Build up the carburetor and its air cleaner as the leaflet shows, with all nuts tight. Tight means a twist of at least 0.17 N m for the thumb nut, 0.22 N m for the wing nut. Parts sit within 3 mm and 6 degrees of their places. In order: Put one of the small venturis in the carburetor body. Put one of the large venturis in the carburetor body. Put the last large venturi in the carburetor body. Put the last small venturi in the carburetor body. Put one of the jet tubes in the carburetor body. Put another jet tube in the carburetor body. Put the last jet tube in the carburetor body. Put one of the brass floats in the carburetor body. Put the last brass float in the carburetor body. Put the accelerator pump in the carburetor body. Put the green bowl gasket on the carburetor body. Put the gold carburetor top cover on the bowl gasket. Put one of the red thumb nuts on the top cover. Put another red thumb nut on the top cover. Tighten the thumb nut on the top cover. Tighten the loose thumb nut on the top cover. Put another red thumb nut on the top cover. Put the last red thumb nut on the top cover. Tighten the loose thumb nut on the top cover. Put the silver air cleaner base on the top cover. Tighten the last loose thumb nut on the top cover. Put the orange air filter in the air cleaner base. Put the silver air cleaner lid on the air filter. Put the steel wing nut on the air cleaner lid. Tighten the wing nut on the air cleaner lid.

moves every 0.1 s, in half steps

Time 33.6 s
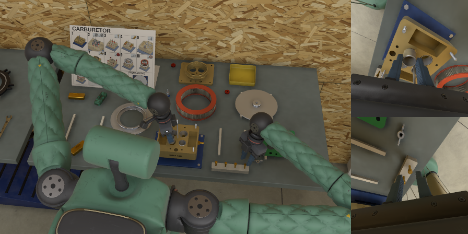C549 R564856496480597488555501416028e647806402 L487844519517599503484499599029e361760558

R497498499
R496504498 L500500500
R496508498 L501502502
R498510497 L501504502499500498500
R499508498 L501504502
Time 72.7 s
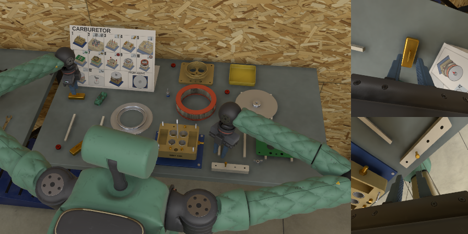C549 R539848499484597482577501436029e645803435 L369861605500600500507500600030e283793513

R552546491501510497500
R528538495
R512526497e500506493
R503514498500500500500e499498503
hold
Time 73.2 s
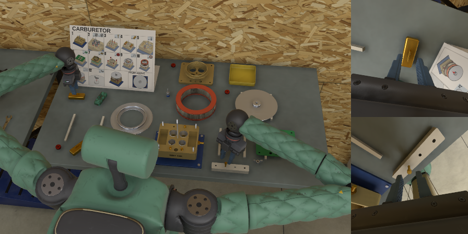C549 R545856498484597483575500434029e646805426 L369862605500600500507500600030e283792513

hold
hold
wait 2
R497498499
hold
hold
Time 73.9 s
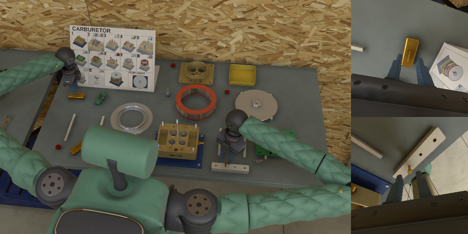C549 R544856498484597483575500434029e646805426 L369862605500600500507500600030e283792513

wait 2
R501504497
R501508497
R501510497
R503510498
R502510496
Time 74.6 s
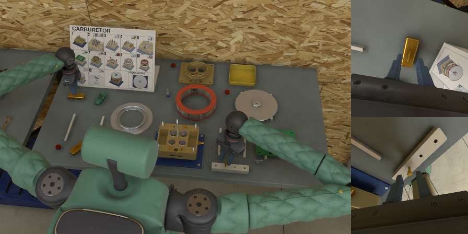C549 R544858498484597483575500434029e646806426 L369862605500600500507500600030e283792513

R501510497
R501510497
R502508499
R501504497
R501500497
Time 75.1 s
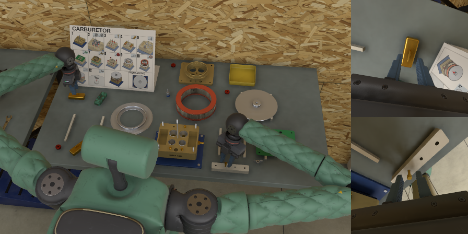C549 R545861498484597483575500434029e646807426 L369862605500600500507500600030e283792513

hold
R502498499500500500472
hold
hold
hold
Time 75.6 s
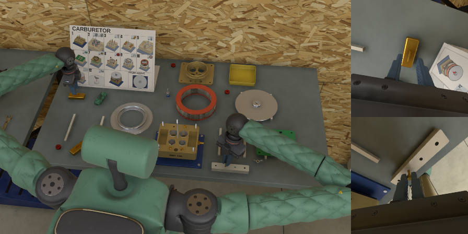C549 R545861498484597483575500434009e646807425 L369862605500600500507500600030e283792513

hold
hold
R501482497
R499466498
R493456504
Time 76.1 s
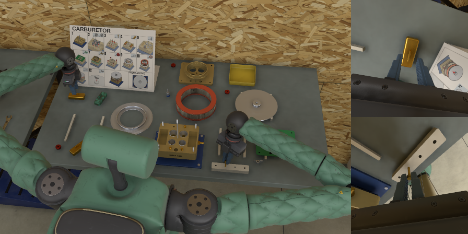C549 R544857498484597483575501434010e646806425 L369861605500600500507500600030e283792513

R485456513
R466446528500496500500
R446436541500490500500e478470607
R429430552500484500500e469460629
R421430558500478500500
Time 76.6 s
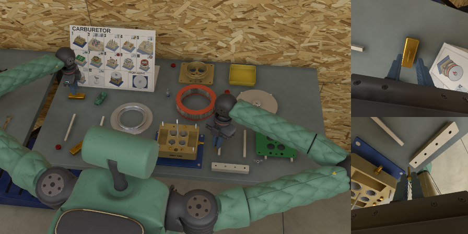C549 R532842508486597482580500440010e643800445 L369862605500600500507500600030e283793513

R417440563501476502500
R414452570501474502500
R414474573500476500500e433478637
R408490574500476500500e423484636
R406502568501478502500e420494624
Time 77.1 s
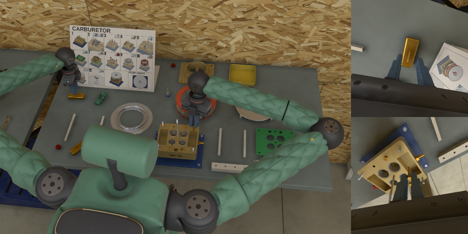C549 R509834528491597478591500460010e627792481 L369862605500600500507500600030e283792513

R412508559503482501500
R423512547503490501500
R440510536
R455508523
R465506516e467500537
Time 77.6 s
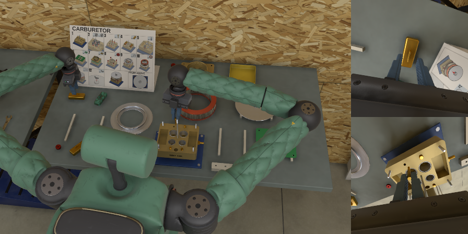C549 R492837539492597479594500466010e611793502 L369862605500600500507500600030e283793513

R481508508e481506522
R494510502e491510511
R502510499
hold
hold
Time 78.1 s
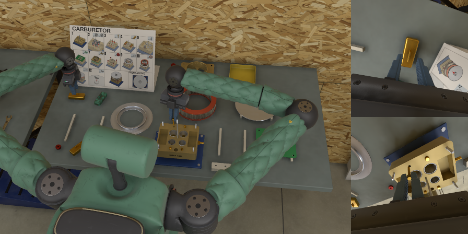C549 R491839540492597479594501465010e609793504 L369862605500600500507500600030e282793513

hold
hold
hold
R502498496
R504498495
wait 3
R501500497
R502504496
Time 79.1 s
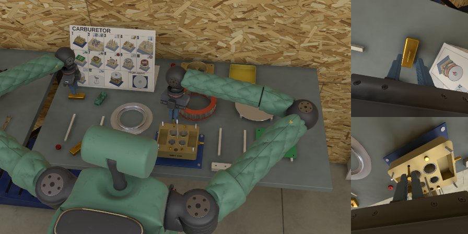C549 R491839540492597479594501465010e610793504 L369862605500600500507500600030e283793513

R502506496
R502508496
R501508497
R502508499
R502508499
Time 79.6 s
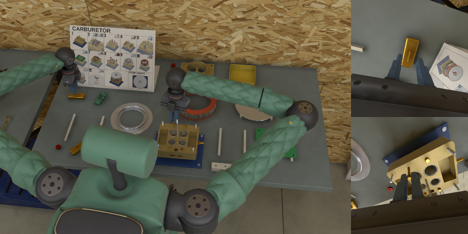C549 R491841540492597479594501465010e610795504 L369862605500600500507500600030e283793513

R501508497
R501508497
R501508497
R501510497
R502508499
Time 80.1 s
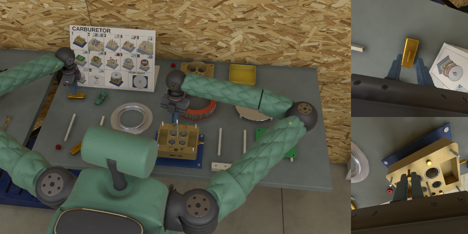C549 R491845540492597479594501465010e610796504 L369862605500600500507500600030e283793513

R502508499
R501508497
R502510496
R503510498
R503508498
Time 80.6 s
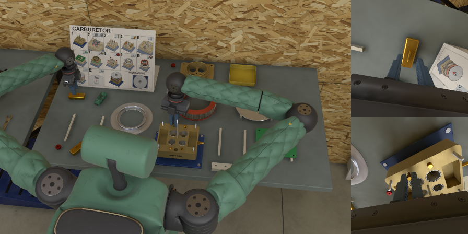C549 R491848540492597479594500465010e610798504 L369862605500600500507500600030e283793513

R501508497
R501506497500500500514
R501502497500500500509
hold
hold
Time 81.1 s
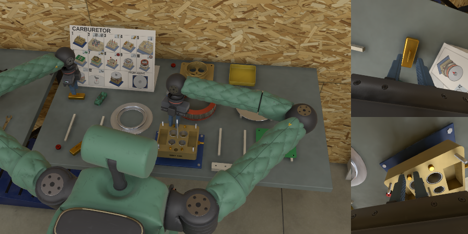C549 R491849540492597479594500465019e610799504 L369862605500600500507500600030e283793513

hold
hold
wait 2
R502482499e493490504
R496468498e494484506
R478456496503502501500e481480518
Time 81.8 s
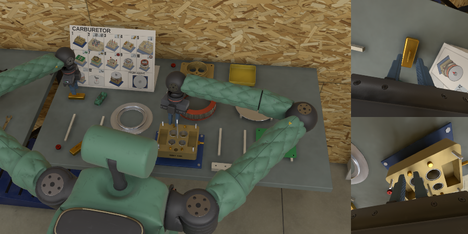C549 R490845540492597479594501465019e610797504 L369861605500600500507500600030e283793513

R454456490503506501500e462476533
R424464491503508498500e438472554
R398470492505510497500
R381490491508512497500
R378508491508512497500e394490576
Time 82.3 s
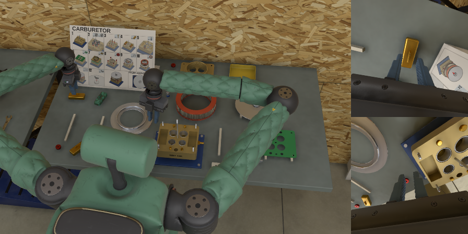C549 R466839538492598484590500457019e593789518 L369862605500600500507500600030e283792513

R380522489506512498500e391494571
R382528490506512498512e388500566
R385530486508512497500e384502561
R387528482508510497500e383504555
R387526479508510497500e381506549
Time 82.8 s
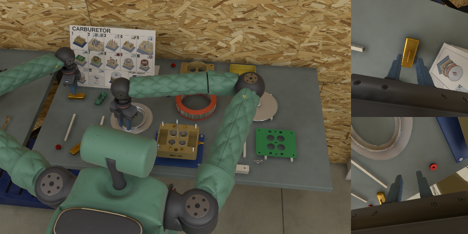C549 R435847535494599490586500448031e564787534 L369862605500600500507500600030e283792513

R382526478506512498500e373504544
R383522480508512497500
R382522478508512497500
R388520474508510497500
R391520470505510497500e371504517
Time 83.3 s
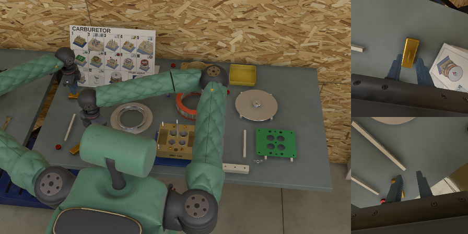C549 R404854530498600496580500440031e531786544 L369862605500600500507500600030e283792513

R402518472503508498500e386502509
R417516477504506499500e404508504
R433514483
R449510489
R472510495
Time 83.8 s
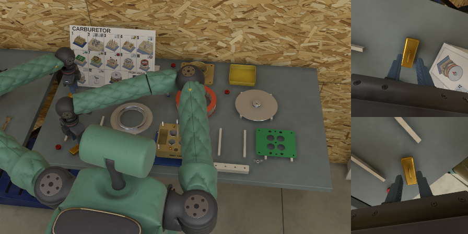C549 R385858526499600498578500437031e508786545 L369862605500600500507500600030e283792513

R491512497
hold
hold
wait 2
R501498497
R502502496500502500500
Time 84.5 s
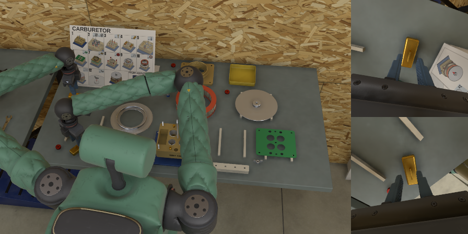C549 R384860526498600498578500437031e506788545 L369862605500600500507500600030e283792513

R503506493500504500500
R503508493500504500500
R500510493500504500500
R501510494500504500500
R501508494
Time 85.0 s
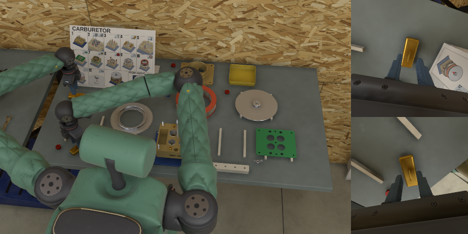C549 R384863525498600498576500434031e506789546 L369862605500600500507500600030e283792513

R502508496500502500500
R502508496
R502510496
R502506496
hold
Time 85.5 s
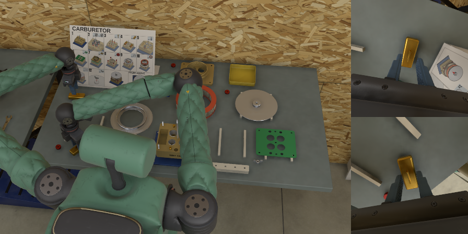C549 R384866524499600498575500434031e505791546 L369862605500600500507500600030e283792513

R502498499500500500470
hold
hold
R501496497
hold
hold
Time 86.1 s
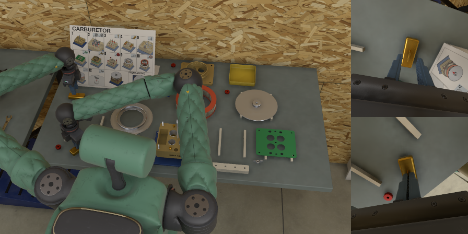C549 R384866524499600498575500434002e505791546 L369862605500600500507500600030e283792513

R503494498
R506478498501498502500
R515460497501496502500e513482498
R538438496500494500500
R564428495500490500500
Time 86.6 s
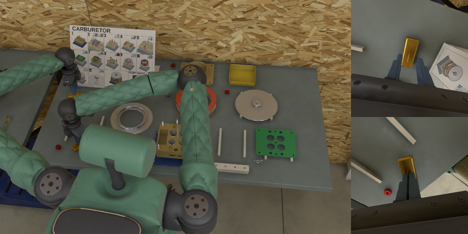C549 R389857524498600498577500436002e510786545 L369862605500600500507500600030e283792513

R590422497500488500500
R603428498499486498500
R609432497499486498500e604474486
R609436494499486498500e608476481
R609440494499486498500e607482476
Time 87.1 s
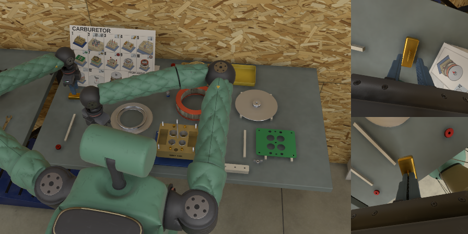C549 R416839523498600498584501446002e536777541 L369862605500600500507500600030e283792513

R615442495499486498500e617486470
R624444494500486500500e624494462
R631446491500486500500e630496453
R633446490499486498500e630498446
R626444490499486498500e620498441
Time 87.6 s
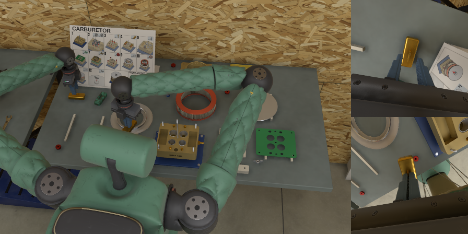C549 R448826522498600498590501457002e569773529 L369862605500600500507500600030e283792513

R621440493499486498500e616500436
R614436498499486498500e605500434
R615434499499486498500e603502428
R615438499499486498500e598508427
R624446501500486500500e598514417
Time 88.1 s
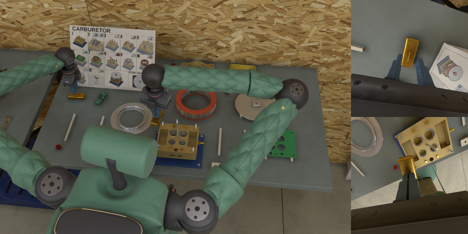C549 R478810522499600498595500469002e598772510 L369861605500600500507500600030e283792513

R629460502500486500500
R625490500499486498500
R609524497499486498500
R592566496499486498500e568564433
R570594496500486500500
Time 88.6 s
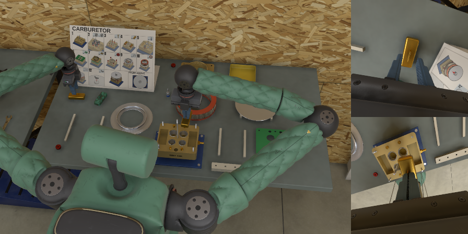C549 R505813522499600497598500480002e621783487 L369862605500600500507500600030e283792513

R545604496502486499500
R526600499502488499500
R513588498500490500500e513556491
R506572498500492500500e505540497
R502554496
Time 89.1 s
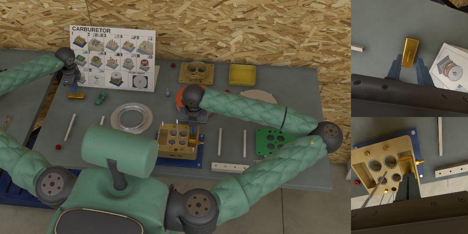C549 R512840522500600497600500491002e627798481 L369862605500600500507500600030e283792513

R499534498
R499512498
hold
hold
hold
R500498500 L501498497
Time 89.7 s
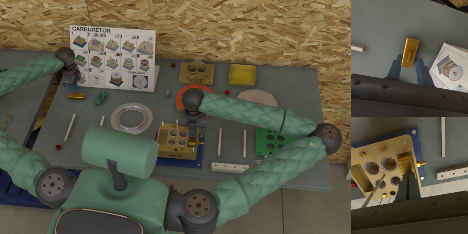C549 R511843522500600497600500491002e627800481 L369862605500600500507500600030e283793513

R499500503 L501504497
R499502503 L501506497
R498502501 L503508498
R498504501501498502500 L503506498
R500508500 L502508499
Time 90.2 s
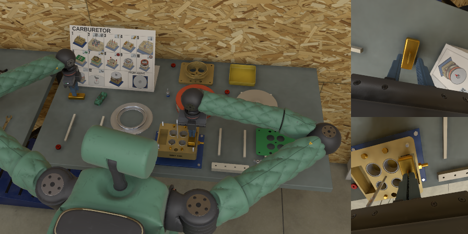C549 R511844523499600497600500492002e627801482 L369864605500600500507500600030e283794513

R502508499 L501508497500498500500
R501508497 L499508496
R502508499 L499506496
R502510499 L501506497
R502510499 L502506496
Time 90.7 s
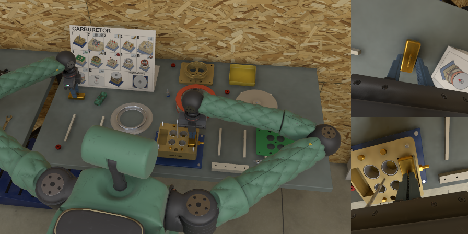C549 R511847523499600497600500492002e627803482 L369867605500600500506500600030e283795513

R501510497
R502510499
R502510499
R502508499
R502508499
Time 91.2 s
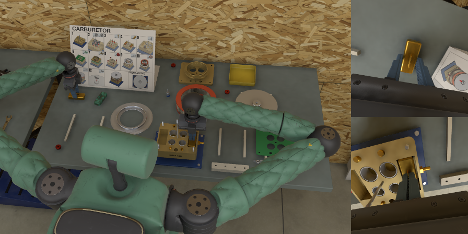C549 R511850523499600497600500492002e627805482 L369867605500600500506500600030e282795513

R502508499 L502496499
R500508500
R500508500
R502510499
R502508499
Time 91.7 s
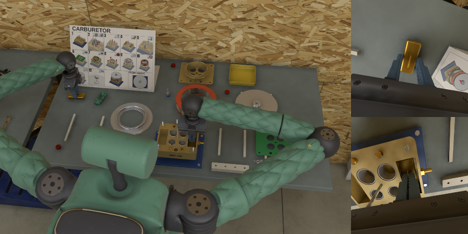C549 R511853523499600497600501491002e627806482 L369867605500600500506500600030e283795513

hold
hold
R502498499500500500514 L501496497501500502470
R502498499500500500508
L502496499500500500500
hold
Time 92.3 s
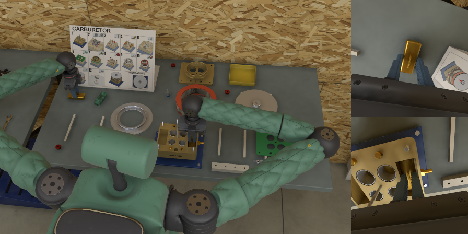C549 R511853523499600497600501491010e627807482 L369867605500600500506500600030e283795513

hold
hold
hold
hold
hold
hold
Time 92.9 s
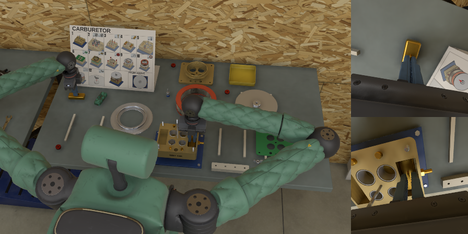C549 R511853523499600497600500491010e627807482 L369867605500600500506500600002e283795513

R501486497 L504478495e506490508
R503474498 L509458492e509482510
R509472496 L527440479
R521482495 L547434466
R547484498 L572428449
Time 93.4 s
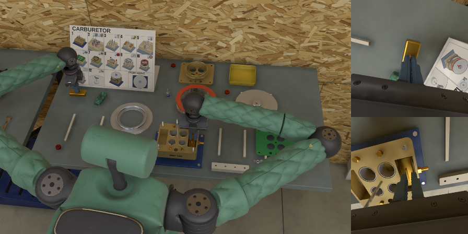C549 R512849523499600497600500491010e628804480 L374857601500600501506499600002e283791513

R572486500e537498434 L583436434
R601488500e548500403 L590440422500512500500
R619490502502500499500e549504390 L587444418500524500500
R624496498e544514386 L579460410497538499500
R623490499500500500540e536504389 L581458412499548498500
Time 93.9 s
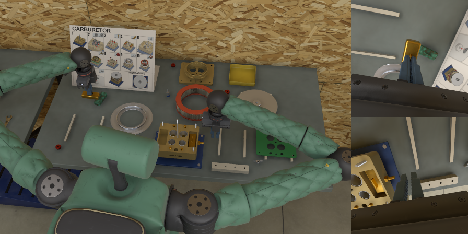C549 R538846523499600498600501492010e640804455 L395843582500600501521499598002e286785516

R627496499500500500540e532508387 L586478409497552499500
R628496501502500499540e525508394 L591490412498554501500
R628500503501500497540e518502406 L598494420500554500500
R630506507499500498529 L605496427499554498500e568470565
R626514504 L607498433499552498500e576470570
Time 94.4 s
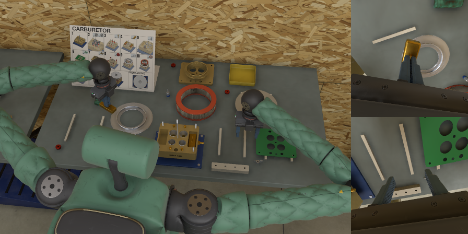C549 R571847524499600497600500492066e646805426 L419840560500600501563499577002e297778527

R628520503 L610498433499552498500e586474574
R622524502502500499500 L607500433499552498500e595476573
R619526504 L606500436499552498500
R613532503 L609500436500554500500
R600534502 L608498439500552500500e617482570
